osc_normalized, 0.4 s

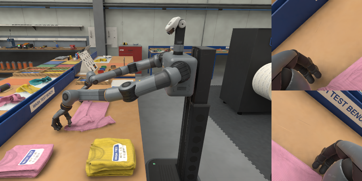R 755 -212 30, -17 1 -99, 98 -3 -17, 43, tips 17 17 124, 26 76 125, 6 76 124, -15 77 121. L 770 188 31, -17 1 -98, -98 2 17, 43, tips 17 -17 123, 26 -76 125, 6 -77 125, -15 -76 121. Base. Camera 328 1097 606, 0 -94 -35, -100 0 1

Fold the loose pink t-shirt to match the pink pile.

[-0.008, 0.000, 0.178, 0.000, 0.000, 0.000, 0.04, 0.000, 0.000, 0.000, 0.003, 0.006, -0.003, 0.000, 0.006, 0.000, -0.001, 0.007, 0.000, 0.001, 0.004, 0.177, 0.000, 0.000, 0.000, 0.04, 0.000, 0.008, 0.000, 0.000, -0.010, 0.000, 0.000, -0.008, 0.000, 0.000, -0.008, 0.000, 0.000, 0.000, 0.000]
